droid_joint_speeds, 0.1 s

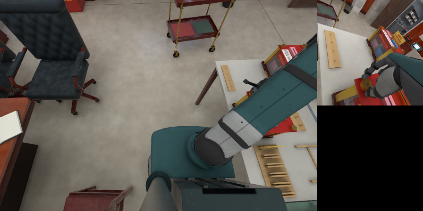R joints 50 36 122 -15 -2, 398 -385 1004, -1 -1 -100, 66 -75 0, 3, tips 3 34 125, 28 59 125, 7 44 70. Torso joints 788. Base. Head 0 66. Camera -1 173 1716, 41 0 -91, 0 -100 0

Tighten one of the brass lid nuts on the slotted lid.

[0.00, 0.00, 0.00, 0.00, 0.00, 1.00, 0.018, 0.003, 0.001, 0.000, 0.000, 0.000, 0.000, 0.000, 0.000, 0.000, 0.000, 0.000, 0.00, 0.00, 0.00]
